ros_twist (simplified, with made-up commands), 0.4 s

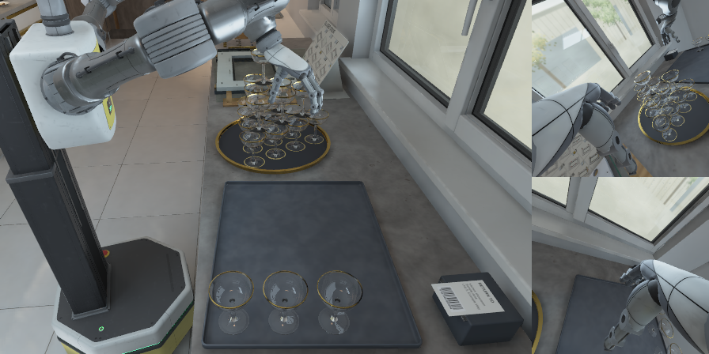R 597 -313 315, 0 1 -100, 71 -70 0, 104, tips 9 -10 133, 25 112 135, 7 113 135, -12 113 132. L 517 347 384, 23 -21 -95, -71 63 -31, 104, tips 9 10 133, 25 -112 135, 6 -113 135, -11 -113 131. Base. Camera 250 -1123 704, 26 77 -58, 95 -32 0

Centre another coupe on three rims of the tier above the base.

right_twist: {linear: {x: -0.025, y: -0.208, z: -0.061}, angular: {x: -0.01, y: 0.01, z: -0.18}}
right_gripper: {position: 0.104}
right_thumb: {thumb_x: 0.000, thumb_y: 0.000, thumb_z: 0.000}
right_index: {index_x: 0.000, index_y: 0.000, index_z: 0.000}
right_middle: {middle_x: 0.000, middle_y: 0.000, middle_z: 0.000}
right_ring: {ring_x: 0.000, ring_y: 0.000, ring_z: 0.000}
left_twist: {linear: {x: 0.000, y: -0.002, z: 0.000}, angular: {x: 0.00, y: 0.00, z: 0.00}}
left_gripper: {position: 0.104}
left_thumb: {thumb_x: 0.000, thumb_y: 0.000, thumb_z: 0.000}
left_index: {index_x: 0.000, index_y: 0.000, index_z: 0.000}
left_middle: {middle_x: 0.000, middle_y: 0.000, middle_z: 0.000}
left_ring: {ring_x: 0.000, ring_y: 0.000, ring_z: 0.000}
cmd_vel: {linear: {x: 0.000, y: 0.000}, angular: {z: 0.000}}
